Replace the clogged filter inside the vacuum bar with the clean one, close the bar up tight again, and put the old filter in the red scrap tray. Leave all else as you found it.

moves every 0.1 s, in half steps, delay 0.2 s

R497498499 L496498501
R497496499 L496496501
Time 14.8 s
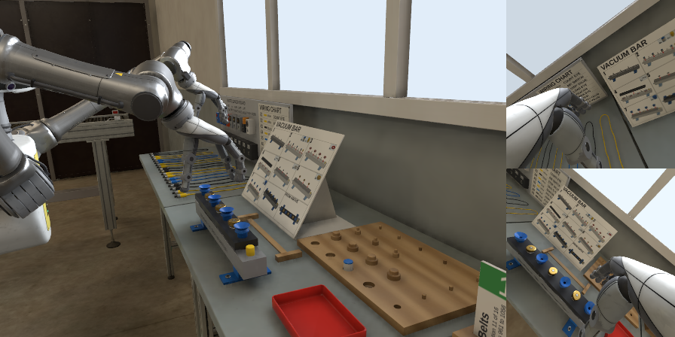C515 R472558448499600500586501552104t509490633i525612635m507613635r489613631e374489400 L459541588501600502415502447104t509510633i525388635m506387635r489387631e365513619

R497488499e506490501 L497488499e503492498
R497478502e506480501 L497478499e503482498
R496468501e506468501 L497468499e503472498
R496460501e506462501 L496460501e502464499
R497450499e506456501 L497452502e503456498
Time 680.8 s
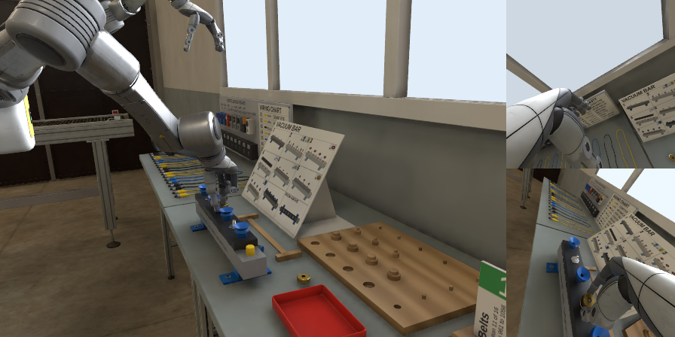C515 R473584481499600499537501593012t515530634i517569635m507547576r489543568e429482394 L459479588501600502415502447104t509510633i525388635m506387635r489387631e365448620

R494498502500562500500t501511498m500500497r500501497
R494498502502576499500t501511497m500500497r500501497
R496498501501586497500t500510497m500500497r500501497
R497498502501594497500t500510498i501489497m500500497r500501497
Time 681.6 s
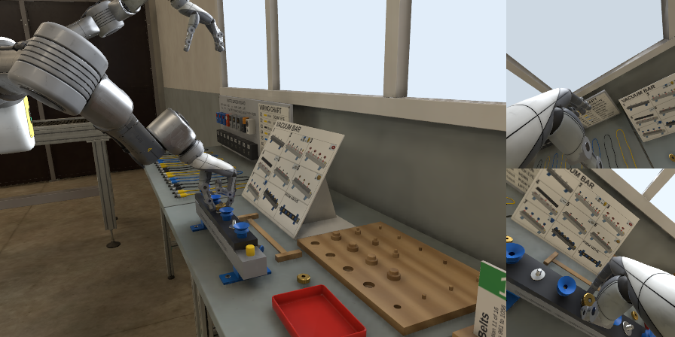C515 R473583481499600501599501511012t515531634i517569635m507548568r489545561e430501394 L459479588501600502415502447104t509510633i525388635m506387635r489387631e365448620

R494498502497576499500t500509498
R494498502497560499500t500509498
R496498501498544501500t500509498i501488497
R496498501498524501500t500508498
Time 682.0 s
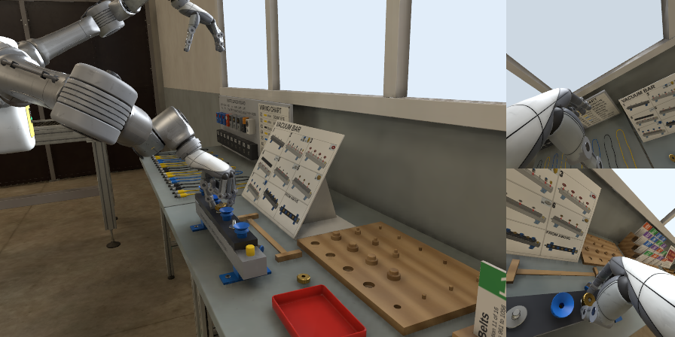C515 R474584481500600502591501459012t515531634i517570636m507548568r489547560e436513404 L460479588501600502415502447104t509510633i525388635m506387635r489387631e365448620

Rt500509498
Rt500509498
R494498502498500501500t500509498
Rt500509498
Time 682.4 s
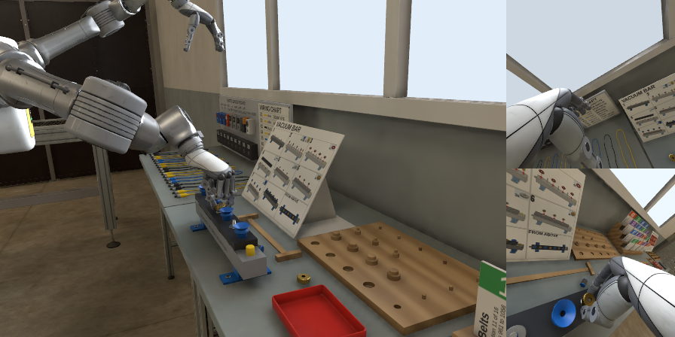C515 R474583481500600502586501450012t515531634i517570636m507548568r489547560e437516406 L459479588501600502415502447104t509510633i525388635m506387635r489387631e365448620

Rt500507498i501490497
Rt500503499i500496499
Rt500499500i501500500
Ri500501500
Rt500499500
Rt500499500i500500499
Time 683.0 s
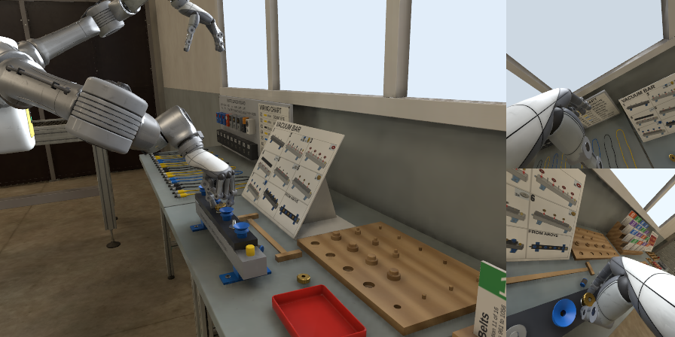C515 R473583481499600501586501450014t515530634i516573636m507548568r489547560e437516406 L459479588501600502415502447104t509510633i525388635m506387635r489387631e365448620

Rt499497500i500501500
Rt499494500i500505500m500499503r500499503
Rt499495500i500505500m500499506r500499505
Ri500503500m500500506r500499506
Rm499500507r500499506
R498498501500488500500i500499500m499500506r500499505
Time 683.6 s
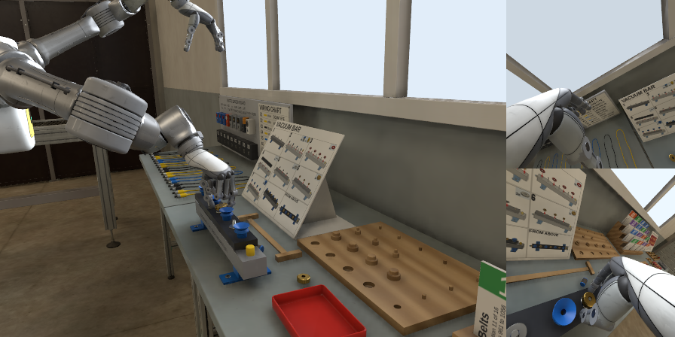C515 R473584481499600501586501450021t514525634i516577636m507547572r489546564e437516406 L459479588501600502415502447104t509510633i525388635m506387635r489387631e365448619

R498498501500472500500m500499505r500498504e494476485
R497498499500454500500m500500502r500498503
R499496498502438499500m500500501
R499496498502424499500m500500501
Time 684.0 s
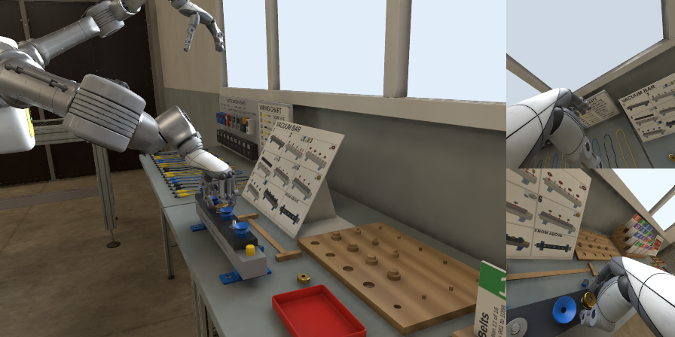C515 R473584481499600501592501461021t514524634i517577636m507547579r489544570e436512403 L459479588501600502415502447104t509510633i525388635m506387635r489387631e365448619

R497496499502414499500
R497496499502408499500
R496498498502404499500e470426467
R496498498503404501500
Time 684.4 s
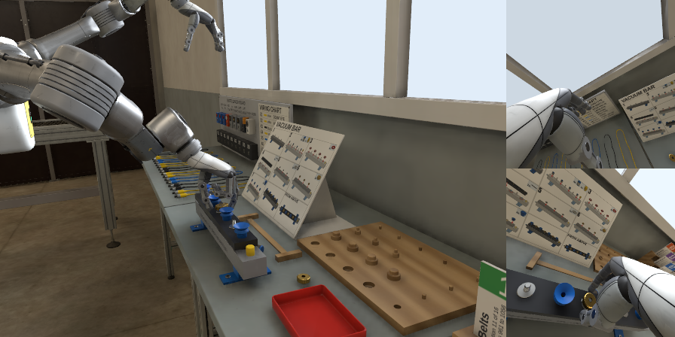C515 R473584481499600500599501515021t514524634i517577636m507547580r489543571e429500394 L459479588501600502415502447104t509510633i525388635m506387635r489387631e365449619

R499496498503408501500
R499496498503416501500
R500494500503424501500
R498496501503440501500
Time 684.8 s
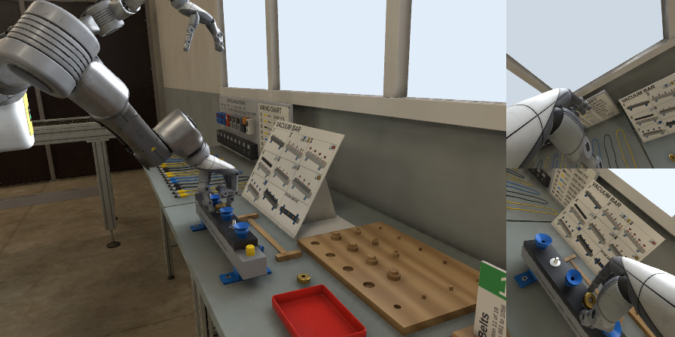C515 R473584481499600499569502573021t514524634i517577636m507547580r489543571e426488391 L459479588501600502415502447104t509510633i525388635m506387635r489387631e365448620

R499496503503458501500
R497496502500476500500
hold
hold
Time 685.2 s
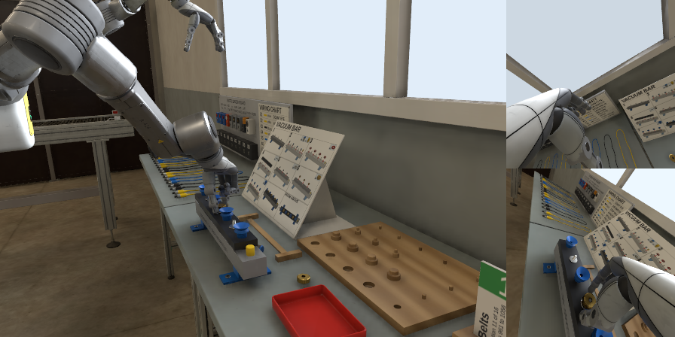C515 R473584481499600500536501593021t514524634i517577636m507547580r489543571e429482395 L459479588501600502415502447104t509510633i525388635m506387635r489387631e365448620

hold
Rt500501500i500498500
Rt501504500i500494500
hold
Rt501504500i500494499
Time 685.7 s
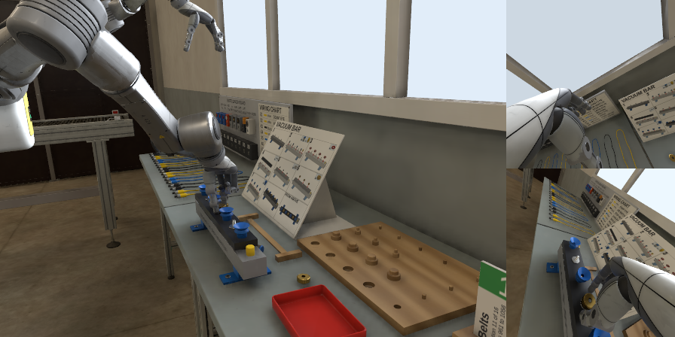C515 R473584481499600499535501594020t514525634i517576636m507547580r489543571e429481395 L459479588501600502415502447104t509510633i525388635m506387635r489387631e365448620

Rt501504500i500494499
Rt500499500i500495500
R497498499500502500500t500501500i500499500
R497498499500512500500t501507498i501495498m500500499r500500499
R496500501500528500500t501513497i501490497m500500496r500500497
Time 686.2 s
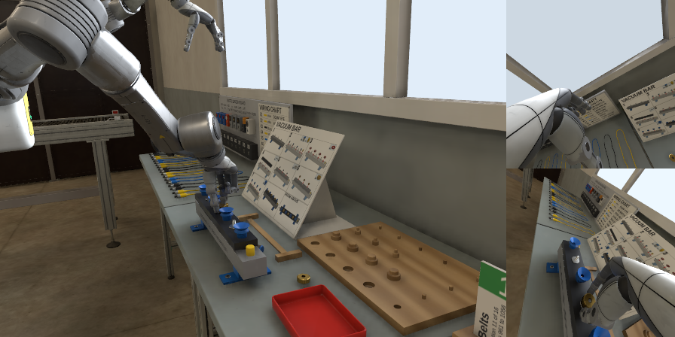C515 R473584481499600499535501594014t515527634i517569636m507547580r489543571e429481395 L459479588501600502415502447104t509510633i525388635m506387635r489387631e365448620

R496500501500546500500t501515496i502487496
R496498501500562500500t501513497m500500496r500500497
R497498499502576499500t501514497i502487496m500500497r500500497
R496498501501586497500t501513497m500500497r500500497
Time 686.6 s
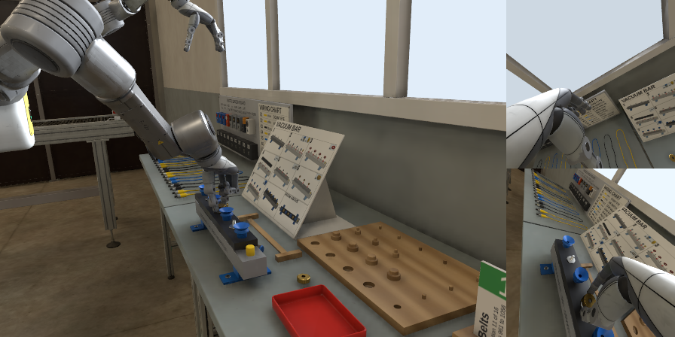C515 R473584481498600499556502583011t515530634i517569635m507547576r489543568e427487392 L459479588501600502415502447104t509510633i525388635m506387635r489387631e365448620

R496498501501592497500t501513497m500500497r500500497e515554511
R497498502500596500500t501512497m500500497r500501497
R497498502500596500500t501512497m500500497r500501497
R496498501497592499500t501512497m500500497r500501497
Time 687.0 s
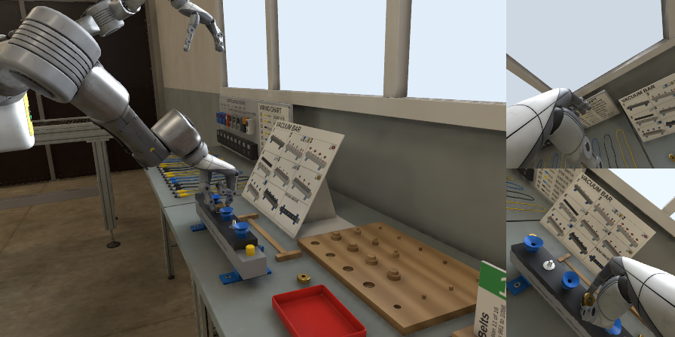C515 R473584481499600501593501536011t515531634i517569635m507547573r489543565e428497393 L459479588501600502415502447104t509510633i525388635m506387635r489387631e365448620

R494498502497584499500t501512497m500501497r500501498
R494498502496574501500t501512497e540560558
R495498503496558501500t501512497r500502499
R495498503496544501500t501512497m500501499
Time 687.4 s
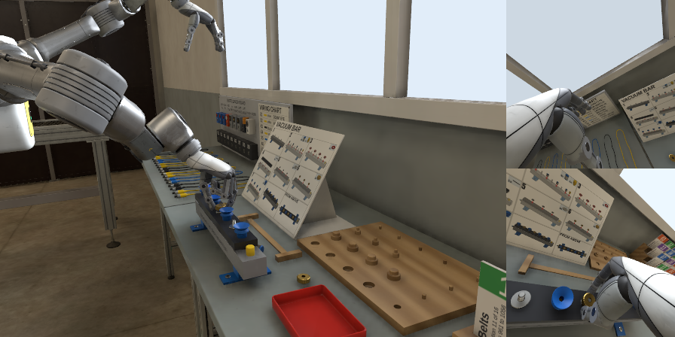C515 R474584481499600503597501474011t515531634i517569635m507548569r489545561e435510402 L460479588501600502415502447104t509510633i525388635m506387635r489387631e365448620

R495498503498526501500t501512497
Rt501512497i502486496
Rt501512497
Rt501512497
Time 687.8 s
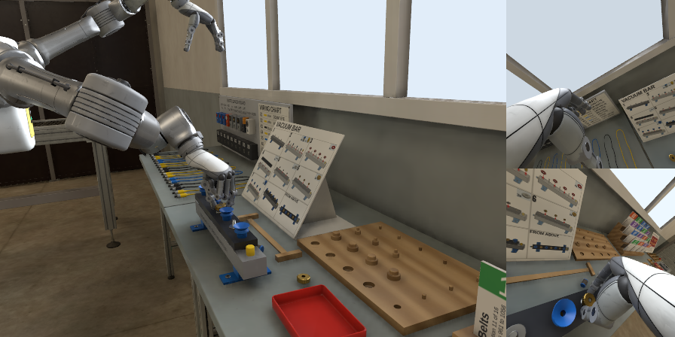C515 R474584481500600502586501449012t515531634i517569635m507549568r489546560e438515406 L459479588501600502415502447104t509510633i525388635m506387635r489387631e365448620

Rt500509498i501488497
Rt500503499i500495499
Rt500499500i501500500
Ri501500500
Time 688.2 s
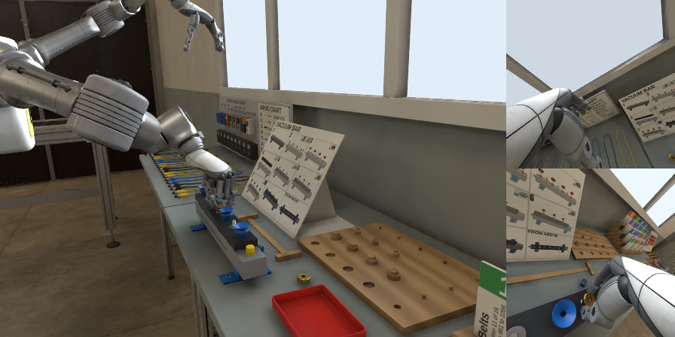C515 R474584481500600501586501449012t515531634i516570635m507549568r489547560e438515407 L459479588501600502415502447104t509510633i525388635m506387635r489387631e365448620

Rt500499500i501500500
Rt500499500i500500499
R496498501t500497500i500502499
Rt499496500i499504499m500499503r500499503
Rt499496500i499505500m500499506r500499506
Ri499503500m500499506r500499506
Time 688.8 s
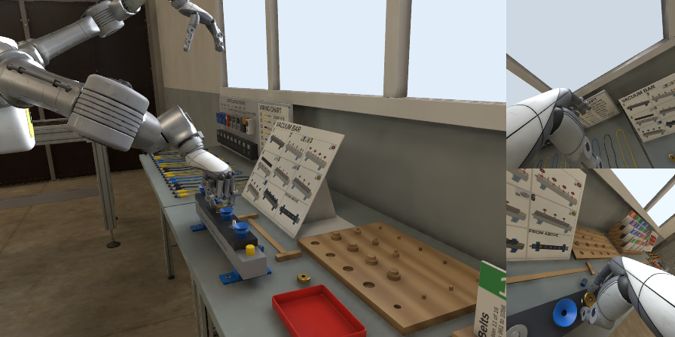C515 R473584481499600501586501450017t515528634i517573635m507549568r489546561e438515407 L459479588501600502415502447104t509510633i525388635m506387635r489387631e365448620

R497498499500498500500m499500507r500499506
R498498501500488500500m499500506r500498505
R498498501500472500500m500500502
R497498499499454498500m500500502r500499502
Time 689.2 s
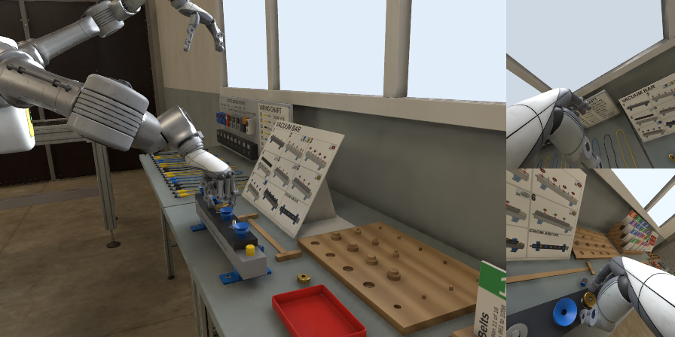C515 R473584481499600501587501451021t514525634i516577635m507547576r489545568e438515406 L459479588501600502415502447104t509510633i525388635m506387635r489387631e365448619

R497498499500438500500m500500502
R496496498502424499500e468438454
R496496498502414499500m500500502
R496496498502408499500
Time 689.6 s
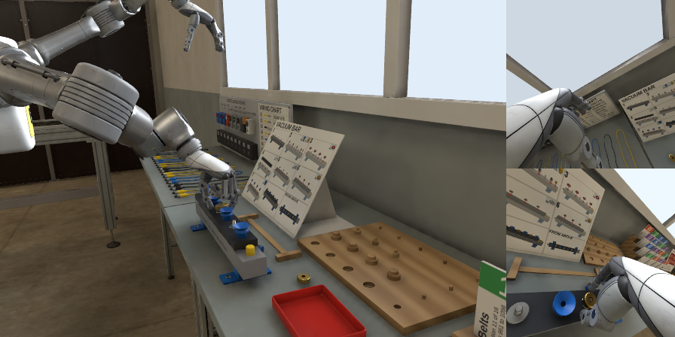C515 R473584482499600500599501484021t514525634i516578635m507547579r489543571e433506398 L459479588501600502415502447104t509510633i525388635m506387635r489387631e365448620

R497500499501404502500
R497496499503404501500
R497496499503408501500
R497496499503416501500
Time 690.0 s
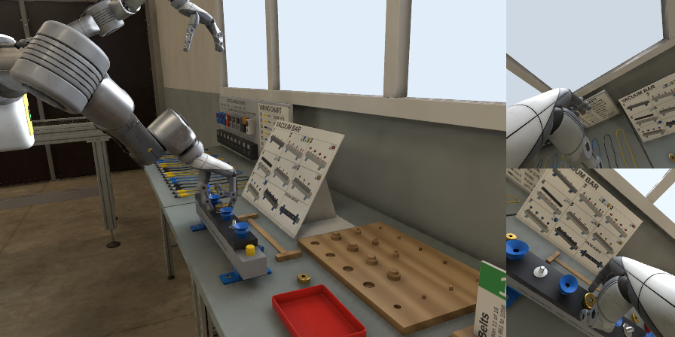C515 R473584481499600498588502547021t514525634i516578635m507547580r489543571e427493392 L459479588501600502415502447104t509510633i525388635m506387635r489387631e365448620

R499496498503424501500
R500496500503440501500
R498494501503456501500
R496496501501476502500
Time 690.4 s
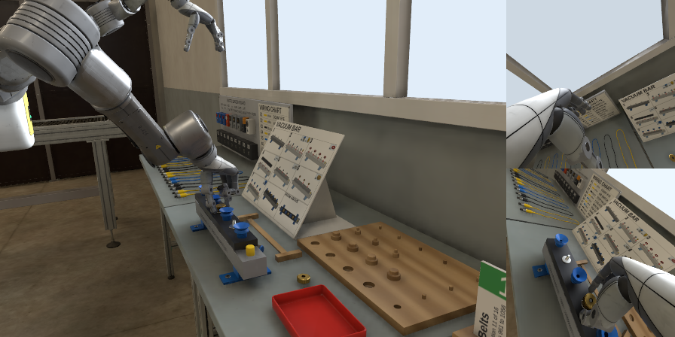C515 R473584481499600499548501588021t514525634i516578635m507547580r489543571e428484393 L459479588501600502415502447104t509510633i525388635m506387635r489387631e365448620

R496496501
hold
hold
hold
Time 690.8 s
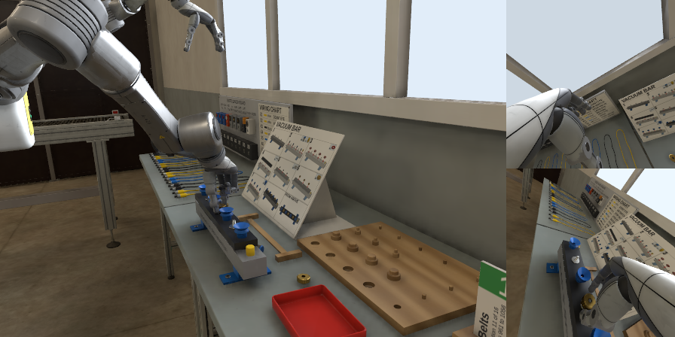C515 R473584481499600500535501594021t514525634i516578635m507547580r489543571e429481395 L459479588501600502415502447104t509510633i525388635m506387635r489387631e365448620

Rt501504500i500497500
hold
Ri500496500
Rt500498500i500496500
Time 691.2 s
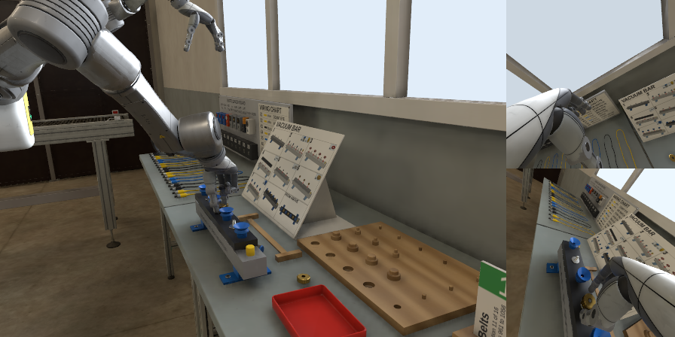C515 R473584481498600499535501594018t515528634i516576635m507547580r489543571e429481395 L459479588501600502415502447104t509510633i525388635m506387635r489387631e365448620

hold
Ri500496500
Ri500496500
hold
Ri500496500
Ri500496500
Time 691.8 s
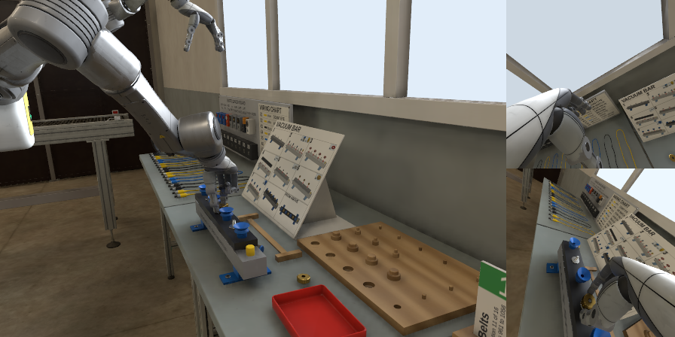C515 R473584481498600499535501594016t515526634i517569635m507547580r489543571e429481395 L459479588501600502415502447104t509510633i525388635m506387635r489387631e365448620

Rt500501500i500499500
Rt500506499i500495498m500500499r500500499
Rt501511498i502490497m500500496r500500497
Rt501511498i502489497
Rt500507499i501492498m500500497r500500497
Rt500508498i501491497m500500497r500500497
R496498501499512498500t500508498i501490497m500500497r500500497
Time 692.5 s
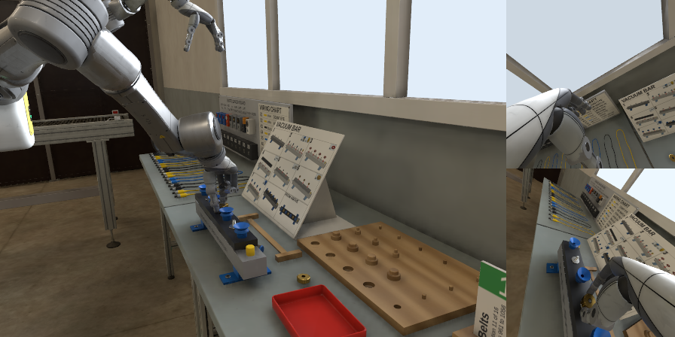C515 R473584481498600499535501594013t515529634i517568635m507547576r489543568e429481395 L459479588501600502415502447104t509510633i525388635m506387635r489387631e365448620

R497498499499528498500t500509498m500500497r500500497
R494498499500546500500t500510498i501490497m500500497r500501497
R496498498500562500500t500511498i501488497m500500497r500501497
R496498498502576499500t501512497i502487496m500500497r500501497
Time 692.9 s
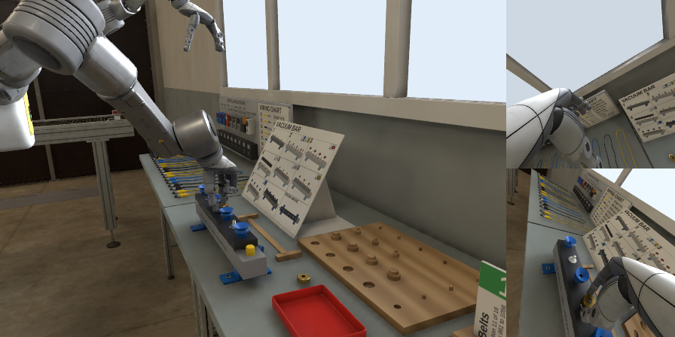C515 R473584481498600499551502586012t515529634i517568635m507547573r489544564e428485393 L459479588501600502415502447104t509510633i525388635m506387635r489387631e365448620

R497498499501586497500t500511498i502486496m500500497r500501498e504546502
R498500501501594497500t500510498m500501497
R498498501499598498500t500509498r500502499
R497498499500596500500t500510497i502485495
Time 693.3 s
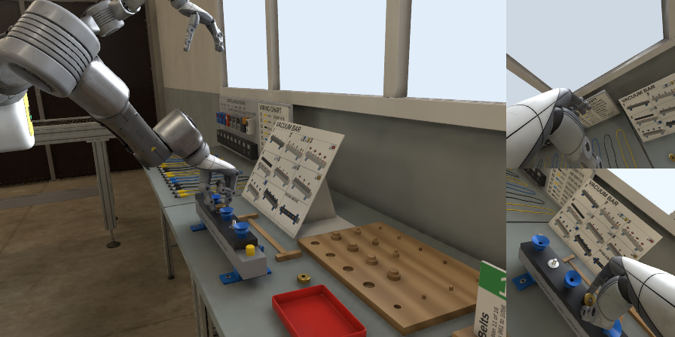C515 R473584481499600500590501544012t515530634i517568635m507548569r489545561e427493392 L459479588501600502415502447104t509510633i525388635m506387635r489387631e365448620

R496500501500592500500t500510497
R494498499497584499500t500510497e540568555
R493498500496576501500t500510497i502487496
R493498500496560501500t500510498i502486496
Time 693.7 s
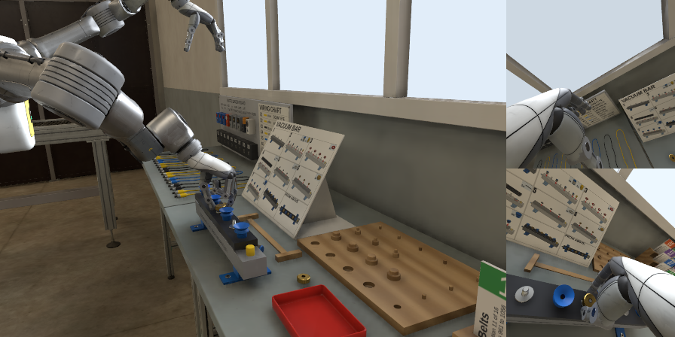C515 R474584481499600502598501481012t515530633i517568635m507548568r489547560e434507399 L460479588501600502415502447104t509510633i525388635m506387635r489387631e365448620

R493498500497544499500t500510498
R493500500497524499500t500509498
R494500502498510501500t500509498
Rt500509498
